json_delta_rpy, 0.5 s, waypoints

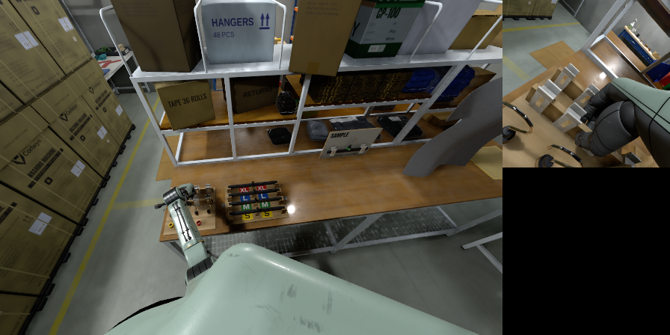R 567 -414 51, -6 -3 -100, 54 -84 -1, 9, tips 20 40 149, 31 69 150, 9 67 150, -13 52 68. Base. Head -69 49. Camera 59 -74 911, 24 -61 -75, -93 -36 0

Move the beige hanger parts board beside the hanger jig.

{"arm": {"position": {"x": -0.2, "y": 0.6, "z": 12.6}, "rotation": {"roll": 0.1, "pitch": 0.1, "yaw": 0.0}, "grip": 0.25, "thumb": {"thumb_x": 0.0, "thumb_y": -9.0, "thumb_z": -0.7}, "index": {"index_x": 0.0, "index_y": 12.5, "index_z": 0.0}, "middle": {"middle_x": -1.0, "middle_y": 13.9, "middle_z": -0.9}, "ring": {"ring_x": 0.0, "ring_y": -1.5, "ring_z": 5.6}}}
